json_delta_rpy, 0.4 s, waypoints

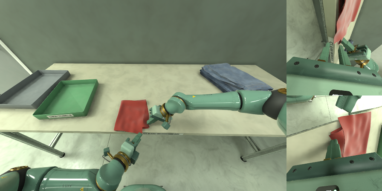R 444 -35 815, 0 57 -82, 0 82 57, 0. L 358 21 814, 80 -45 -40, 35 -20 92, 26. Base. Head 0 46. Camera 174 -1 1308, 70 0 -72, 0 -100 0

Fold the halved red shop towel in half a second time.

{"right": {"position": {"x": -0.4, "y": 1.5, "z": -2.5}, "rotation": {"roll": 0.1, "pitch": 0.1, "yaw": 0.0}}, "left": {"position": {"x": 23.1, "y": -14.7, "z": -3.3}, "rotation": {"roll": -0.5, "pitch": -0.5, "yaw": 0.0}}, "base": {"forward": 0.1, "left": 0.0, "turn_left": 0.0}, "head": {"pan": 0.0, "tilt": 0.1}}
